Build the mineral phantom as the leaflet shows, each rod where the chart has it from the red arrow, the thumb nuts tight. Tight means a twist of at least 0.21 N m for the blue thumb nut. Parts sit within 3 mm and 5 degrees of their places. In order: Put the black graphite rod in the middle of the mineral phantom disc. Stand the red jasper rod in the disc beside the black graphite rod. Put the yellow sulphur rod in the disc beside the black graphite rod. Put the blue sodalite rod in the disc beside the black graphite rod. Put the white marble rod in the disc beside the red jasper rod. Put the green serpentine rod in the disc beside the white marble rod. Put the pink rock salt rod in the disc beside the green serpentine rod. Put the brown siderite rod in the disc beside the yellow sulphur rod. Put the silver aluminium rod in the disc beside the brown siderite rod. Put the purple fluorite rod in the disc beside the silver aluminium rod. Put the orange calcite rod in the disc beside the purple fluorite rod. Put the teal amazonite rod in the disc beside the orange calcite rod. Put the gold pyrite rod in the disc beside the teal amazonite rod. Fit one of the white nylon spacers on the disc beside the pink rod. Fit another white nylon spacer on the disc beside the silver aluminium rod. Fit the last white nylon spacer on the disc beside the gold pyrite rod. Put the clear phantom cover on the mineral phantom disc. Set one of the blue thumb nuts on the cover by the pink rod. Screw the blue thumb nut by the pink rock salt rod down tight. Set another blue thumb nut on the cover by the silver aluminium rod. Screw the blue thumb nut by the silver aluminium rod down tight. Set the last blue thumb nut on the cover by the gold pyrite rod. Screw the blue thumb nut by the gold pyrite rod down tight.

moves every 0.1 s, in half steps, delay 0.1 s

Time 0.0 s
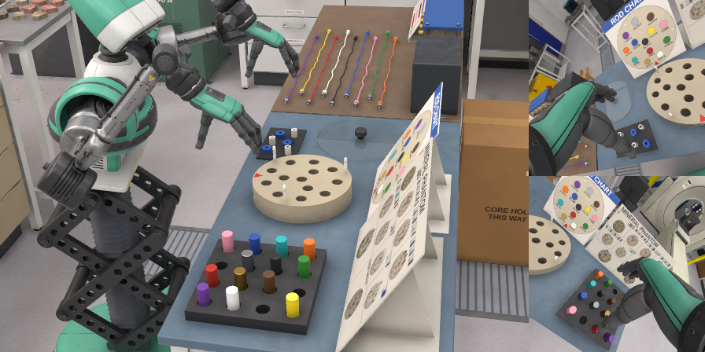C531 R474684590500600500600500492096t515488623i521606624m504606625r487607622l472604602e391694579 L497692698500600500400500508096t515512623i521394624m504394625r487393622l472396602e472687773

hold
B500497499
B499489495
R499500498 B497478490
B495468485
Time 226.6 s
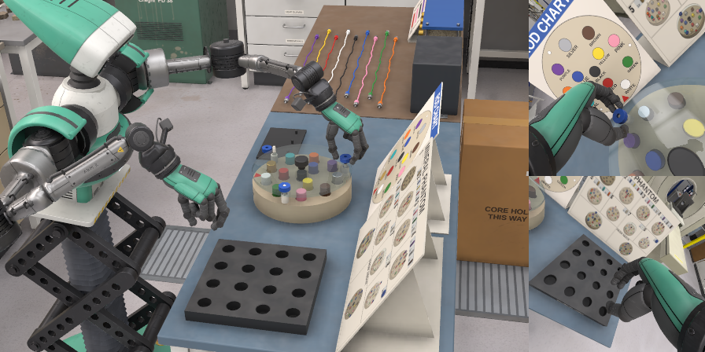C531 R460713564500600500598500480031t515524624i523570625m506570625r490540566l478539559e361695542 L541734659499600500407500536031t516476624i524430625m506430625r490457557l478458551e468697737

L500498498502380500500t499495500i499505500m500505500
L501498498502382500500i500505500e503482390
L500498498502444500500i500505500m500505500r500500501l500500501
L498498500502532500500t500499500i500501500m500501500
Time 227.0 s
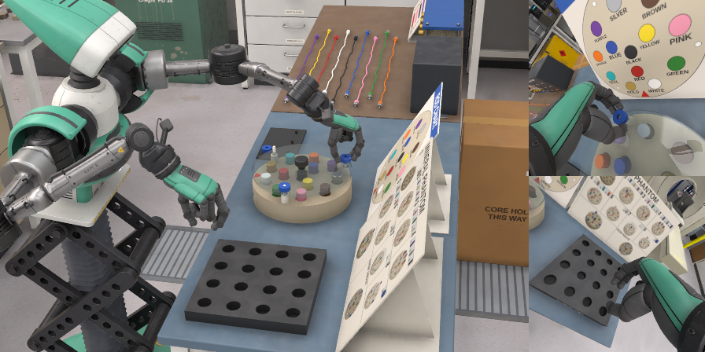C531 R460713564500600500598500480031t515524624i523570625m506570625r490540566l478539559e361695542 L541734658500600499409500459024t514473624i524434625m506434625r490460566l479461560e470695721

L499500504500598502500t502488497i499506498m500506497r500500498l500500499
L499500504500618502500t502478492i499510496m500510495r500500497l501500497e492514590
L498500500500620500500t502475491i498512496m499511495
L500498498500618500500t500477492i498513496m499511496r500500497
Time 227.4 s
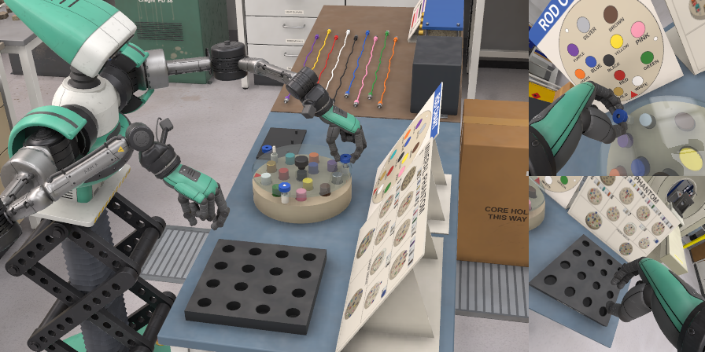C531 R460713564500600500598500480031t515524624i523570625m506570625r490540566l478539559e361695542 L541734659500600501402499520020t516470624i524435625m506436624r490460564l479461558e469696731

L500498500498616500500r500500497l501500497
L500496500498614500500
L499498502496606501500t501479493i499512497r500500497
L500498500498592500500t500481493i499511497m501510496r500500497l500500498
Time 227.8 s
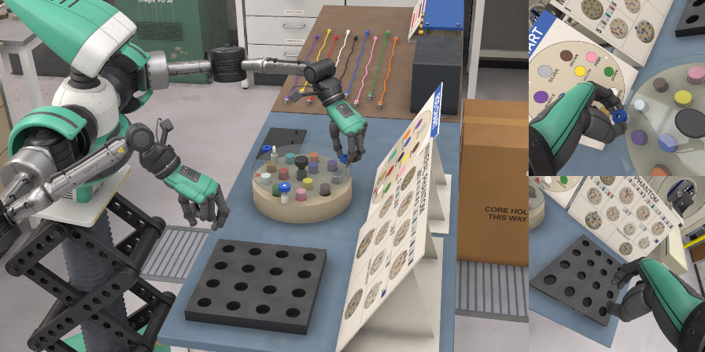C531 R460713564500600500598500480031t515524624i523570625m506570625r490540566l478539559e361695542 L541734659500600501445499583019t515470624i524435625m505436625r490460561l480461555e468701736

L500498500498582500500t500482494l500500498
L498498499500568500500t500488497i499507498m500506498l500500499
L496498499500540500500t500497500i499501500m499502500r500500501l500500501
L496498501500506500500t501500500i500499500m499500500
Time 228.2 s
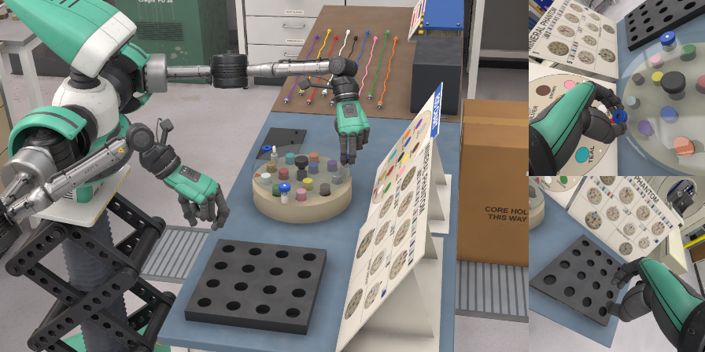C531 R460713564500600500598500480031t515524624i523570625m506570625r490540566l478539559e361695542 L541734659500600500494500600020t515471624i524436625m506436625r490460559l479461553e470700722

L499498502500464500500t501500500i500498500m500498500e501510555
L499500502502436500500t501501500i500497500m500498500
L496500501500418500500i500497500m500497500
L498502500500406500500t501503499i500496500m499497499
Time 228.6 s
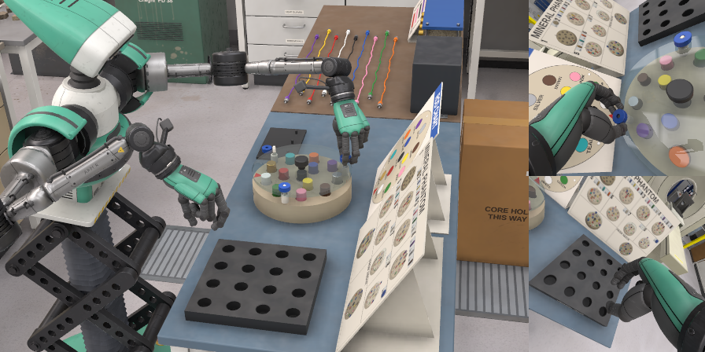C531 R460713564500600500598500480031t515524624i523570625m506570625r490540566l478539559e361695542 L541734659500600501468499595025t515472624i524432625m505433625r490460560l479461554e470700728

L500502500500396500500t500503499m499497499
L500500498500388498500i500499500m500499500r500500501l501500501e497492515
L498498499498382499500t500502500r500500502l500500502
L500496498500378498500m501500501l500500503
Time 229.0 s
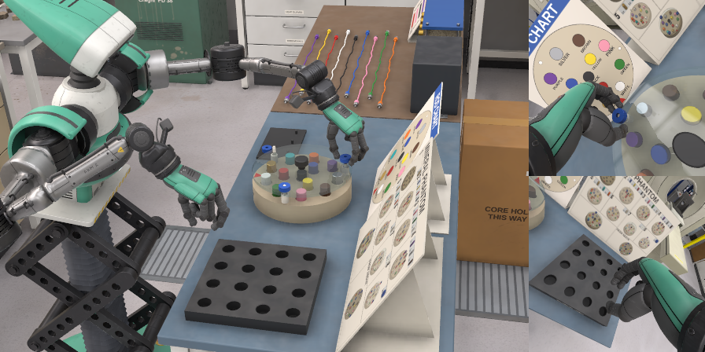C531 R460713564500600500598500480031t515524624i523570625m506570625r490540566l478539559e361695542 L541734659500600501413499550030t515475624i524430625m505430625r490460561l479461555e468700737

L501496498500378500500t500499501i499503500m501502500r500500505l500500505
L501498498502378500500t500497501i499505500m501505500
L500500500502386500500e502480393
L498498500502424500500t499495500i500505500m500505500
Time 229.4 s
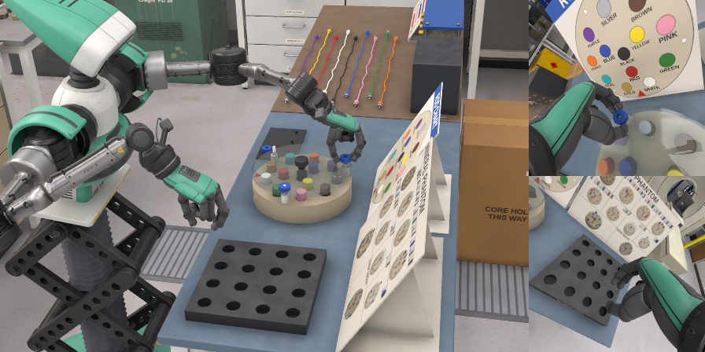C531 R460713564500600500598500480031t515524624i523570625m506570625r490540566l478539559e361695542 L541734659500600499405500470026t516474624i523433625m506433625r490460565l479461560e470697725

Lt500498500i500504500m500504500
Lt501490497i500505499m500504498r500499499l500500499
Lt502480494i499509497m500508496r500500497l500500497
Lt502477492i498510496m500509495l501500497
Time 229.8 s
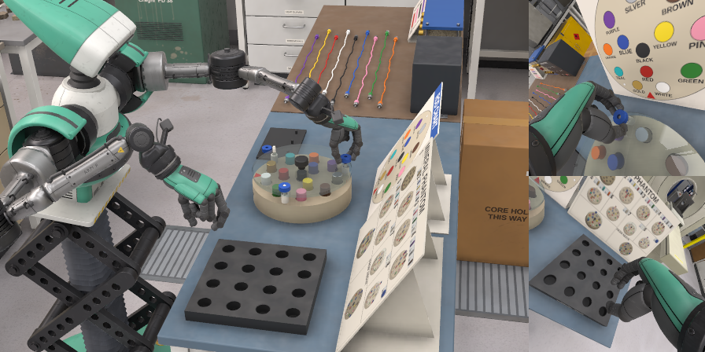C531 R460713564500600500598500480031t515524624i523570625m506570625r490540566l478539559e361695542 L541734659500600500414500449021t515472624i524435626m506436625r490460565l479461559e469695715

L500498500500524502500t502481494i498509497m500507497r500500497
L500498500500568502500t501480494i498510497m499508497r500500497l501499497
L500498500500604500500t501484496i499509498m499507498
L498498500498620500500t501487496i499508498m500506498r500500497e494516598
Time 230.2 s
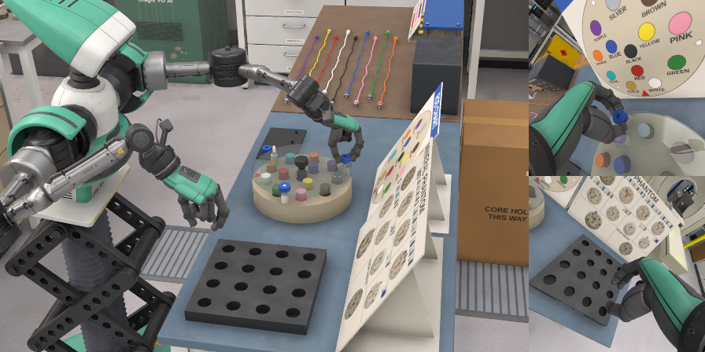C531 R460713564500600500598500480031t515524624i523570625m506570625r490540566l478539559e361695542 L541734658499600501403499475020t515471624i524435625m506437625r491460561l479460556e470696721

L498500500498620500500t501486496r500500497l500500498
L498500500498618500500t501485495i498510497l500500498
L498498500498616500500m500507497r499499498l500500498
L498498499498614500500t500486496r499499498l500499498
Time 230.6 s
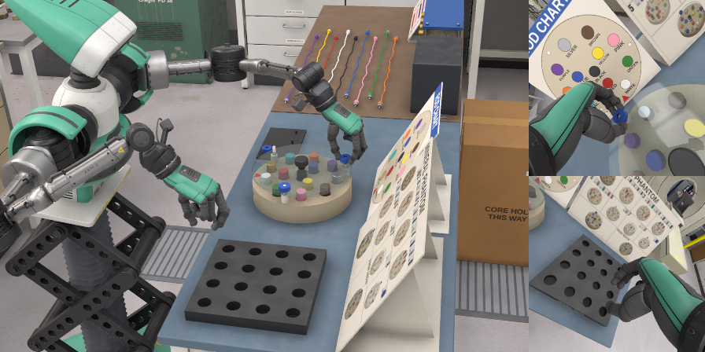C531 R460713564500600500598500480031t515524624i523570625m506570625r490540566l478539559e361695542 L541734659500600501415499553020t516470624i524435626m506436625r491460558l479460553e469700736

L498498499498608500500
L496498499498596500500
L498498499498584500500r500498499l500499499
L498498499498572500500t501489497i499507498m500506498r500499500
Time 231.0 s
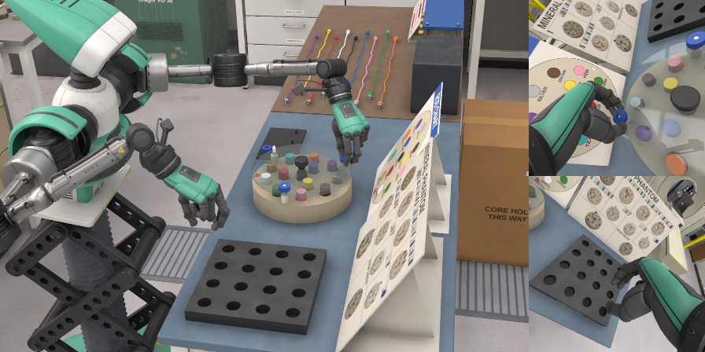C531 R460713564500600500598500480031t515524624i523570625m506570625r490540566l478539559e361695542 L541734659500600501470499595020t515470624i523435625m506436625r490459557l479459552e469702730

L496498499498546500500t501496499i500502499m500502499
L496498499500514500500t501500500i500499500m500499500r500501501l500501501
L498498500502474500500t501501500i500498500r500501500e499506541
L498498500502442500500t501501500i500498500m500498500
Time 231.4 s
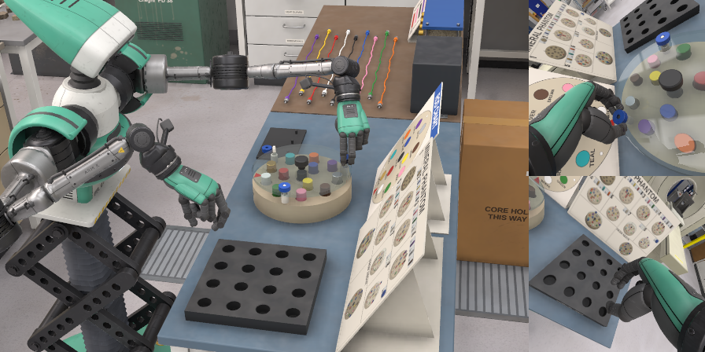C531 R460713564500600500598500480031t515524624i523570625m506570625r490540566l478539559e361695542 L541734658500600500494500600023t515472624i524434625m506435625r490459557l478459551e470699719

L496500501500424500500t501502500i500497500m500497500
L498500499498410500500t500504500i500496500m500496500
L500502498498400500500m500496500
L500500498500390500500m500498500r500500501e494500526
